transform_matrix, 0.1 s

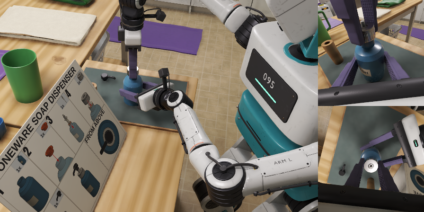R 419 -324 143, 0 0 -100, 24 97 0, 37. L 421 -330 59, 33 -85 -41, -93 -36 0, 67. Base. Camera 645 520 810, -26 -68 -69, -95 31 6
right matrix: -0.970 0.242 -0.002 0.419 0.242 0.970 0.002 -0.324 0.002 0.001 -1.000 0.143; gripper: 0.037
left matrix: 0.144 -0.932 0.333 0.421 -0.382 -0.363 -0.850 -0.330 0.913 -0.005 -0.408 0.059; gripper: 0.067
base: 0.000 0.000 0.000

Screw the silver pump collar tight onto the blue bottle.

right matrix: -0.935 0.354 -0.002 0.419 0.354 0.935 0.002 -0.324 0.002 0.001 -1.000 0.141; gripper: 0.000
left matrix: 0.144 -0.932 0.333 0.421 -0.381 -0.363 -0.850 -0.330 0.913 -0.005 -0.407 0.059; gripper: 0.057
